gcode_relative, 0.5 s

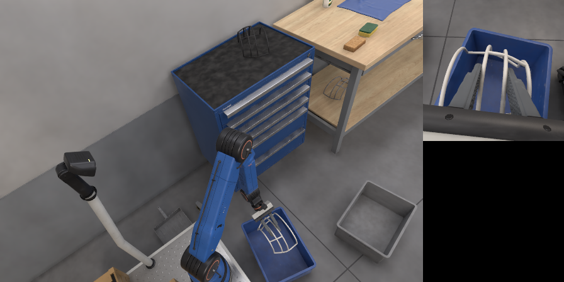R 689 -101 328, 1 -71 -71, -99 8 -9, 42. Camera 336 -514 1855, 23 61 -76, 81 -55 -20

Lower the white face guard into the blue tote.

G91 G1 X-15.0 Y-19.1 Z-102.6 A0.6 B-0.6 C-5.8 S31.7
